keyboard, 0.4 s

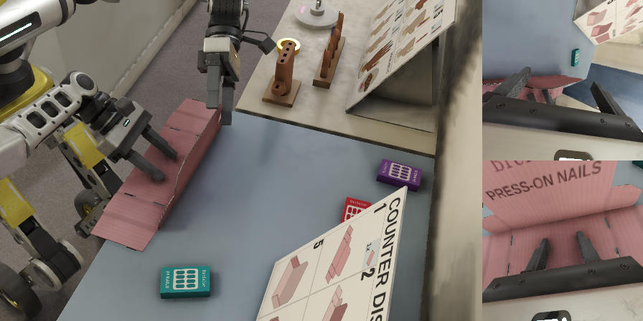R -130 736 676, 74 63 -25, -32 0 -95, 50. L -22 628 710, -3 56 -83, -19 -82 -54, 110. Base. Camera 753, 2 73 68, 100 -3 0

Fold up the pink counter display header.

L> a22 r3 w7
